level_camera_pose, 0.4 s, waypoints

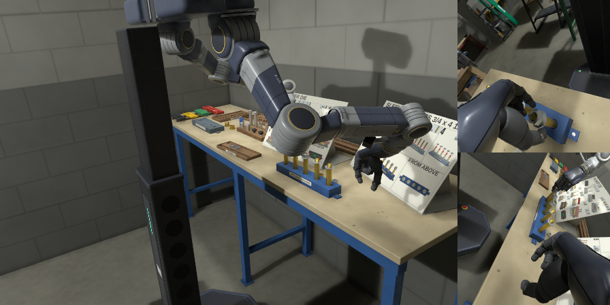R 364 452 857, 0 100 0, -36 0 93, 23, tips 16 20 124, 15 73 125, 7 43 74, -10 41 66, -21 39 60. L 197 474 1289, 0 100 1, 14 -1 99, 26, tips 15 -19 124, 15 -75 125, 7 -44 74, -10 -40 65, -21 -39 60. Base. Camera 595, -3 35 93, 100 8 0
R591613464500600500464500593023t500500500i500500500m500500500r500500500l500500500 L549618572500600501514499599026t500500500i500500500m500500500r500500500l500500500 B500500500

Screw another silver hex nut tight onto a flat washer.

R591613464500600500464501593023 L549618572499600501441499581026i500501500l500500499
